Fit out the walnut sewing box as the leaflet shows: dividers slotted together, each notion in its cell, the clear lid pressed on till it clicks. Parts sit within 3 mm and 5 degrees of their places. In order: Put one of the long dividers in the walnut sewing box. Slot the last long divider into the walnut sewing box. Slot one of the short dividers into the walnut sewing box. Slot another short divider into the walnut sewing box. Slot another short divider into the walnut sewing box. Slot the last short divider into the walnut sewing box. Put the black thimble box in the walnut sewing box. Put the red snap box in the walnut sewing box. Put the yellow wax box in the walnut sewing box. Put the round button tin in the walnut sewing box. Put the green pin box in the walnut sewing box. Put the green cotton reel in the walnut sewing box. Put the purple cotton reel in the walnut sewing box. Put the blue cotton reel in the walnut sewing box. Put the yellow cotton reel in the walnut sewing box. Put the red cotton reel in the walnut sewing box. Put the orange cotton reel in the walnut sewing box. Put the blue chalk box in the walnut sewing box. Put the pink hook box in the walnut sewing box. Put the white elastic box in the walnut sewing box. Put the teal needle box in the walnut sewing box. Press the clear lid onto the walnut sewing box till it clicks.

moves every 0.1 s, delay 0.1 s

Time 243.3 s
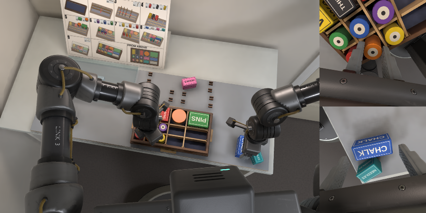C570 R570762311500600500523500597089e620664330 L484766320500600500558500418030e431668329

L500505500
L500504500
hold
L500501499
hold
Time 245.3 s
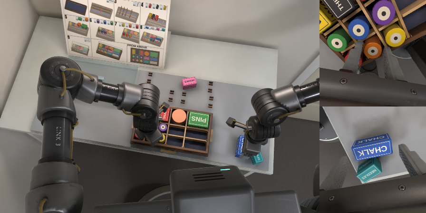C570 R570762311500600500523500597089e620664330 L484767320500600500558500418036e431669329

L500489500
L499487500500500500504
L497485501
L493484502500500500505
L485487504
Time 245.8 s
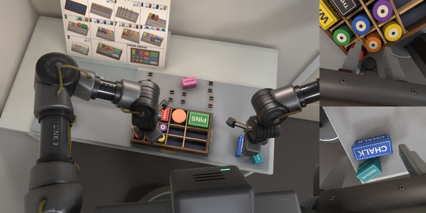C570 R570762311500600500523500597089e620664330 L484761320500600500558500418040e430664329

L476491506500499500505
L467495509500498500500
L460498511500498500506
L457500512499498500500e460493486
L456500513500498500506
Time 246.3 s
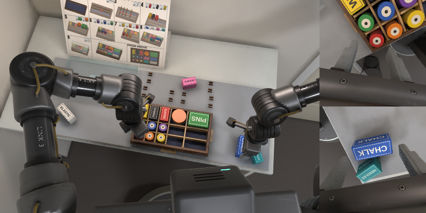C570 R570762311500600500523500597089e620664330 L471757324501600500559500419052e416660326

L457499514500497500500
L456500513500497500506
L456499514
L455499513500498501506
L456499512500497501500
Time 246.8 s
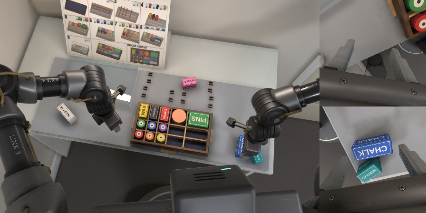C570 R570763311500600500524500597089e620664330 L448756331501600500562499422064e396657317

L457499512500497500506
L457500513e476494481
L457501513500498500506
L458501513
L458500514500497500505
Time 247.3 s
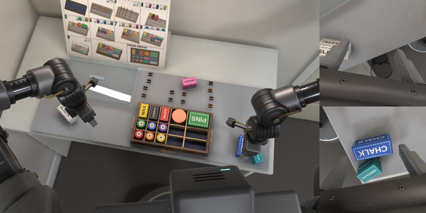C570 R570762311500600500523500597089e620664330 L425756337501600500566499424082e383655307

L460501513
L463502511501498501500
L471505508
L479508506500499500500
L489510503500499500500
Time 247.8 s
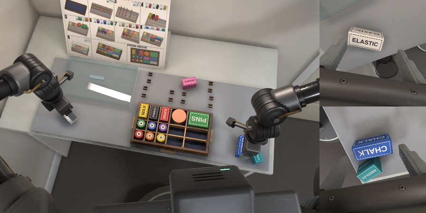C570 R569762311500600500523500597089e620664330 L406758343500600500568500427087e377655300

L496510501500499500505
L499508500
L500505500
L501502500500500501497
hold
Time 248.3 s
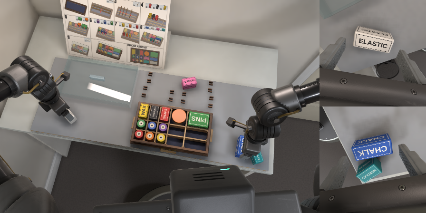C570 R570762311500600500523500597089e620664330 L403762344501600500569499427092e377658300

hold
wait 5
L500500499
hold
hold
hold
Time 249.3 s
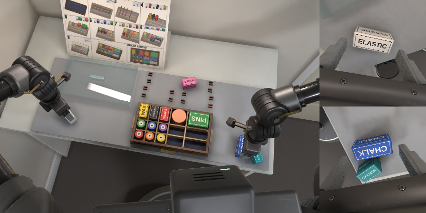C570 R570762311500600500523500597089e620664330 L403762344500600499569500428089e377658301

R500502500
R500503500
R500506500
R500508500
R500509499
R500509499
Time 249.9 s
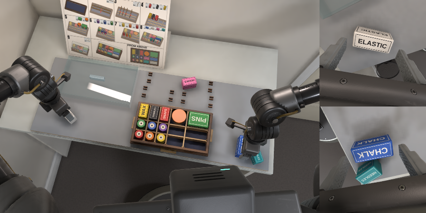C570 R570765311500600500523500597089e620666330 L403762344500600499569500428089e377658301

R500509500
R500508500500499500500
R500506500
R500504499
R500502500
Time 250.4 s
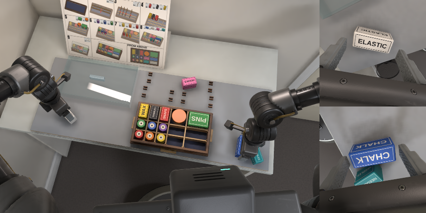C570 R569769311500600500523500597089e620670329 L403762344500600499569500427089e377658301

R500501500
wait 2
R500500500500500500495
hold
R500500500500500500495
R500500500500500500495
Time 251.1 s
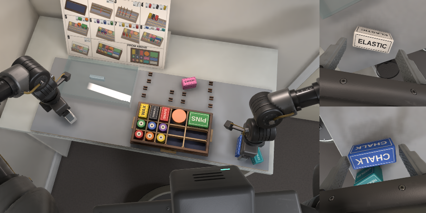C570 R569770311500600500523500597085e620670329 L403762344500600499569500427089e377658301

R500500500500500500495
R500500499500500500495
R500500499500500500495
R500500500500500500495
hold
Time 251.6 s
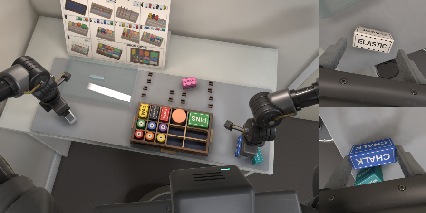C570 R569770310500600500523500597075e620670329 L403762344500600499569500427089e377658301

R500500500500500500495
R500500500500500500504
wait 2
R500497500
R500494500
R500489500
R500485500
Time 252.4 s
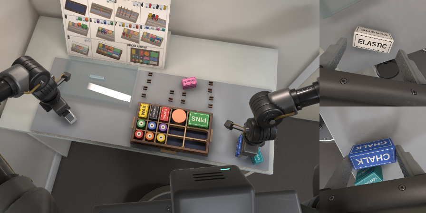C570 R569768311500600500523500597075e620669329 L403762344500600499569500427089e377658301

R500481500
R500478500
R499478500500501500500
R497480501500503500500
R494484501500506499500
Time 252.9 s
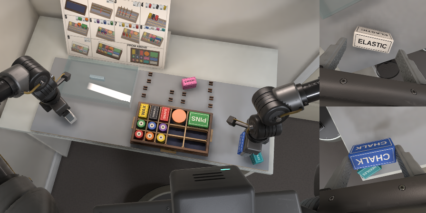C570 R569758311499600500524500597075e620662330 L403762344500600499569500427089e377658301

R491488502500509499500
R488493503500513500500
R485497504500516500500
R484500505500518500500
R483500505500518500500e481498508
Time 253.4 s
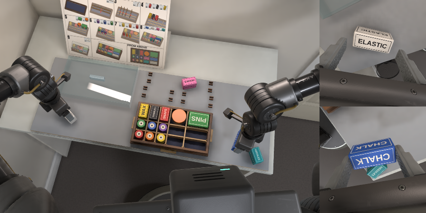C570 R563754312500600500544500590075e614657333 L403762344500600499569500428089e377658301

R482500505500518500500
R482500505500518500500
R482500505500518501500
R482500505500518501500
R483500504500518500500e481497506
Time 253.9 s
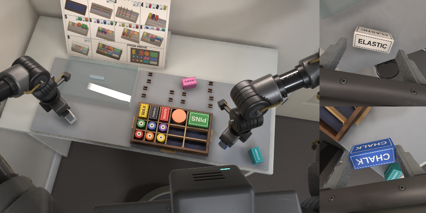C570 R554754315500600500571500571075e604657337 L403762344500600499569500427089e377658301

R483500504500518500500
R482499505500518500500
R482499505500518500500
R483500505500518500500
R483500505500518500500
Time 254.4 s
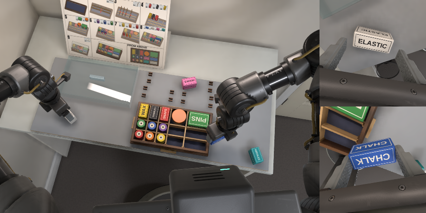C570 R545754317500600500590500544075e595656339 L403762344500600499569500428089e377658301

R484499505500518500500
R484499504500518500500
R483500505501518500500
R482500505501518500500
R482500505500518500500
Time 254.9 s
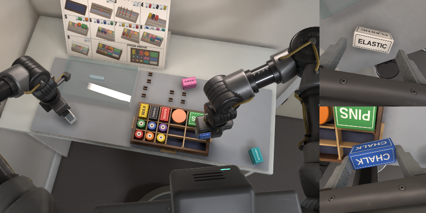C570 R536754320500600500599500513075e587657340 L403762344500600499569500427089e377658301

R483500504500517500500e483499501
R485502504500515500500
R488504503500512501500
R492508502500508501500
R496510502500505500500
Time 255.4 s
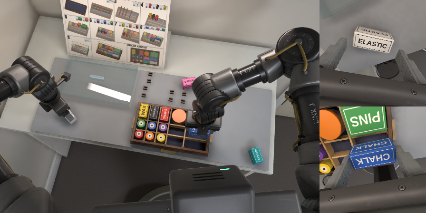C570 R528755322500600500599500486075e579658341 L403762344500600499569500427089e377658301

R499510501
R500509500
R500507500
R500505500
hold
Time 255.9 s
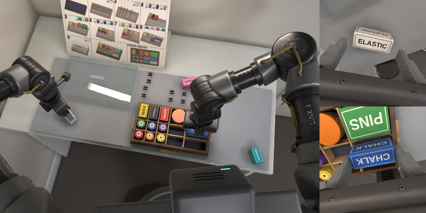C570 R528760323500600500599500483075e578662341 L403762344500600499569500427089e377658301

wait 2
R501500499
R501502499
R501504499
R500505500
R500505500
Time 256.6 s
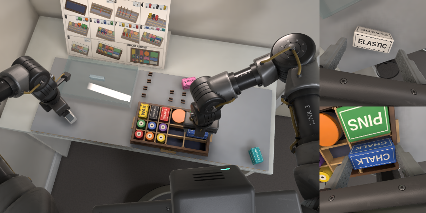C570 R528761322500600500599500483075e578663341 L403762344500600499569500428089e377658301

R500506500
R500507500
R500509500
R500509500
R500508500
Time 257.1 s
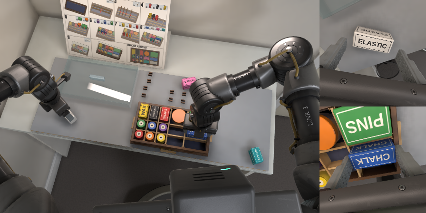C570 R528765322500600500599500483075e578666340 L403762344500600499569500427089e377658301

R500506500
R500505499
R500503499
R500502500
hold
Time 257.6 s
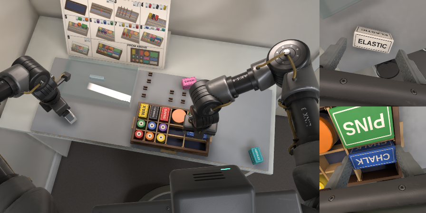C570 R528768322500600500599500483075e578669340 L403762344500600499569500427089e377658301

hold
hold
R500500499500500500514
R500500500500500500511
hold
hold
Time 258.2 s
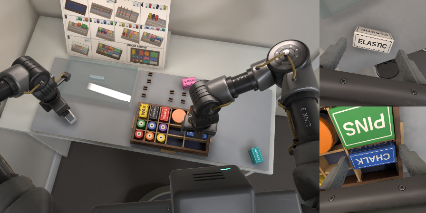C570 R528768322500600500599500483088e578669340 L403762344500600499569500427089e377658301

hold
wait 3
R500498499
R500495499
R501491500
R501487501
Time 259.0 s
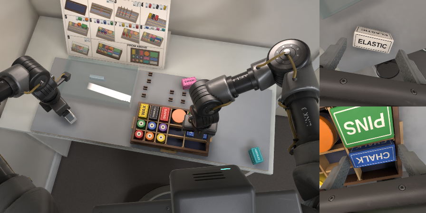C570 R528767322500600500599500483086e578669340 L403762344500600499569500427089e377658301

R500483501
R499481501500501500503
R499483504500504500500e500483502
R498486510500507500494 Le499498499
R497491516500510500495
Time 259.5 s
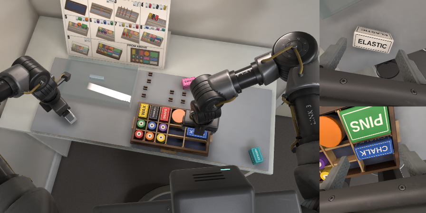C570 R528759324500600500598500479089e578662341 L403762344500600500569500427089e377658301

R496495521500514500500
R496498525500516500495 L500500500
R495499527500518500495 L500500500
R495500527500518500500
R494500526500518500495
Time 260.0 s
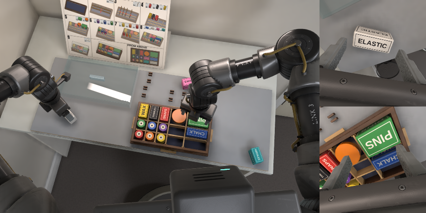C570 R525756336500600500589500454078e579659341 L403762344500600499569500427089e377658301

R494500526500518500495
R494500526500518500495
R495500526501518500495
R495500526501517500495
R495500526500518500495
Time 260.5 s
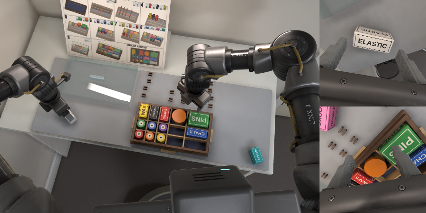C570 R523757349500600500569500428065e577661341 L403762344500600499569500427089e377658301

R495499526500518500495
R495499527501518500495
R494500527501518500495
R494500527501518500495e484500498
R494500526500518500495
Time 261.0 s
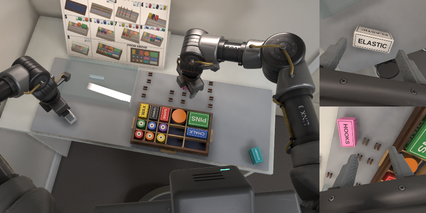C570 R520757363500600500543500410053e571662341 L403762344500600499569500428089e377658301

R495501524500516500495
R496504520500514500494
R497506516501510500500
R499509511501507500500
R500510505
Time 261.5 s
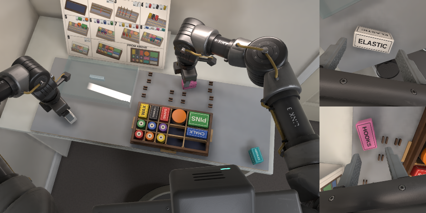C570 R518758374500600500519500402044e562665339 L403762344500600499569500427089e377657301

R500510501
R500508500
R500505500
R500502500
hold
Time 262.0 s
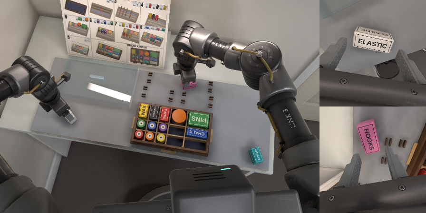C570 R517762375500600500518500402044e559668338 L403762344500600499569500427089e377657301

hold
R500502499
R501504500
R501506500
R500508500
R500509499
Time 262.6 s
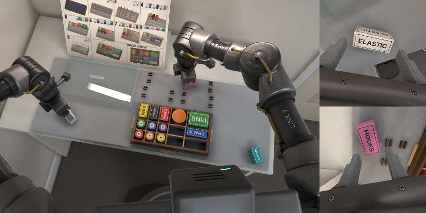C570 R518764375500600500518500402044e559669338 L403762344500600499569500428089e377657301

R501509499
R502508500
R500508500
R500507500
R500505500
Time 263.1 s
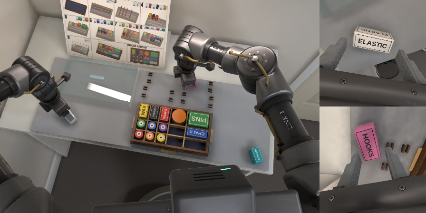C570 R518769375500600500518500402044e558672337 L403762344500600499569500427089e377657301

hold
hold
R500500500
hold
hold
R500500500500500500493
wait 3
